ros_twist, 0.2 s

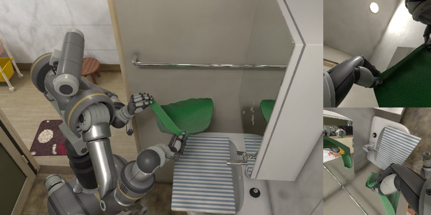R 286 -510 1259, 92 37 14, 22 -17 -96, 0, tips 11 35 104, 18 42 105, 4 43 106, -10 38 103, -23 40 92. L 304 -296 1259, 82 -53 22, 33 11 -94, 0, tips 11 -34 105, 18 -42 105, 3 -42 106, -10 -39 103, -23 -40 92. Camera -150 -969 2064, 42 55 -72, 76 -64 -5

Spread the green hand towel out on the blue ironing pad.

right_twist: {linear: {x: -0.048, y: -0.010, z: 0.149}, angular: {x: 0.06, y: 0.02, z: -0.39}}
right_gripper: {position: 0.000}
right_thumb: {thumb_x: 0.000, thumb_y: 0.000, thumb_z: 0.000}
right_index: {index_x: 0.000, index_y: 0.000, index_z: 0.000}
right_middle: {middle_x: 0.000, middle_y: 0.000, middle_z: 0.000}
right_ring: {ring_x: 0.000, ring_y: 0.000, ring_z: 0.000}
right_little: {little_x: 0.000, little_y: 0.000, little_z: 0.000}
left_twist: {linear: {x: 0.067, y: -0.030, z: 0.150}, angular: {x: -0.34, y: 0.31, z: -0.51}}
left_gripper: {position: 0.000}
left_thumb: {thumb_x: 0.000, thumb_y: 0.000, thumb_z: 0.000}
left_index: {index_x: 0.000, index_y: 0.000, index_z: 0.000}
left_middle: {middle_x: 0.000, middle_y: 0.000, middle_z: 0.000}
left_ring: {ring_x: 0.000, ring_y: 0.000, ring_z: 0.000}
left_little: {little_x: 0.000, little_y: 0.000, little_z: 0.000}
